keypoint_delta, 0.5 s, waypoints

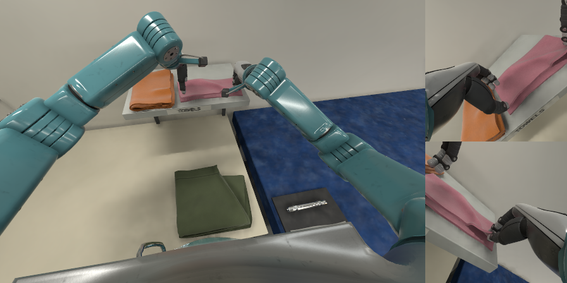R 89 315 502, -4 90 44, -7 -44 90, 0, tips 16 39 126, 22 52 126, 5 51 125. L -102 295 485, -1 99 14, 9 14 -99, 46, tips 16 -16 124, 21 -77 125, 4 -77 125. Base. Head -8 52. Camera 682, 0 79 61, 100 0 0

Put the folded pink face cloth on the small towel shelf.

R501510495499496507499495507t501523490i497484493m500493496 L500500500499499505500501496t500500500i500500500m500500500
